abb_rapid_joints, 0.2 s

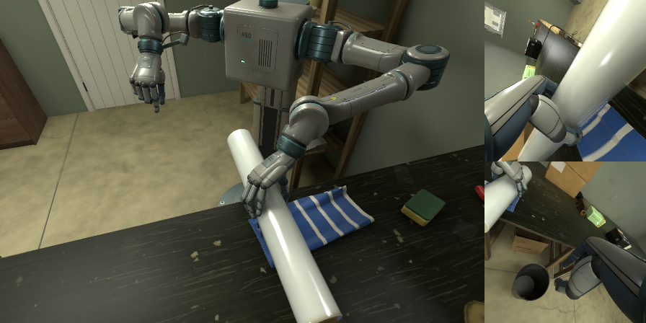R joints 91 71 106 131 -77 -88 67, 468 -148 1016, 0 1 -100, 94 35 0, 11, tips 15 26 122, 15 68 123, 6 36 87, -8 31 78, -18 32 70. L joints 105 70 70 112 -95 -52 11, 580 243 912, 26 26 -93, -70 71 0, 69, tips 16 -4 123, 21 -88 123, 4 -87 123, -12 -87 119, -28 -82 106. Torso joints 766. Camera 950 369 1410, -65 -34 -68, -46 89 0
T_ROB_R: MoveAbsJ [91.3,71.3,105.7,130.9,-76.6,-87.7,67.4], vmax, fine, tool0;
T_ROB_R: g_MoveTo 10.8;
T_ROB_R: Set_thumb [14.9,26.4,122.0];
T_ROB_R: Set_index [14.9,68.2,122.9];
T_ROB_R: Set_middle [6.2,36.2,86.7];
T_ROB_R: Set_ring [-8.3,31.5,77.8];
T_ROB_R: Set_little [-18.1,32.0,70.0];
T_ROB_L: MoveAbsJ [104.6,70.4,69.9,111.9,-94.6,-51.6,11.1], vmax, fine, tool0;
T_ROB_L: g_MoveTo 68.8;
T_ROB_L: Set_thumb [16.2,-3.8,123.0];
T_ROB_L: Set_index [21.0,-88.3,122.7];
T_ROB_L: Set_middle [4.2,-86.9,123.2];
T_ROB_L: Set_ring [-12.2,-87.4,119.3];
T_ROB_L: Set_little [-27.8,-81.9,106.4];
Set_torso [765.9];

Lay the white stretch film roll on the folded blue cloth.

T_ROB_R: MoveAbsJ [91.3,71.5,105.7,131.2,-76.6,-87.8,67.4], vmax, fine, tool0;
T_ROB_R: g_MoveTo 10.7;
T_ROB_R: Set_thumb [14.8,26.6,122.0];
T_ROB_R: Set_index [14.7,68.1,123.0];
T_ROB_R: Set_middle [6.2,36.3,86.8];
T_ROB_R: Set_ring [-8.3,31.4,77.2];
T_ROB_R: Set_little [-18.2,32.2,70.1];
T_ROB_L: MoveAbsJ [106.6,80.7,69.0,116.5,-91.0,-52.8,3.4], vmax, fine, tool0;
T_ROB_L: g_MoveTo 54.0;
T_ROB_L: Set_thumb [14.7,-38.6,116.0];
T_ROB_L: Set_index [20.1,-67.4,122.6];
T_ROB_L: Set_middle [4.0,-77.6,122.1];
T_ROB_L: Set_ring [-12.8,-82.7,119.4];
T_ROB_L: Set_little [-27.7,-81.8,106.6];
